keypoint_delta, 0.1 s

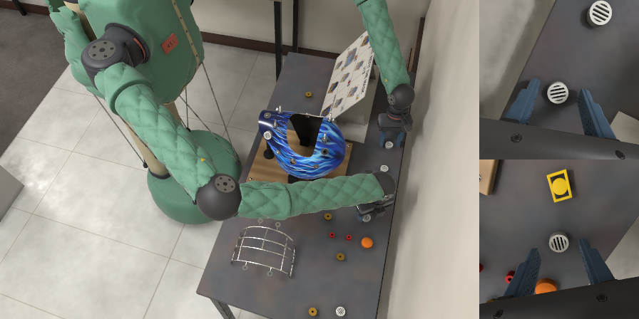R 310 1287 554, 0 100 0, 95 0 32, 50. L 441 1301 849, -3 96 -27, -100 -1 8, 50. Base. Camera 2044, -8 85 53, 100 10 0

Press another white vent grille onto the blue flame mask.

R500500500 L499507501543499495463499502 B500500500
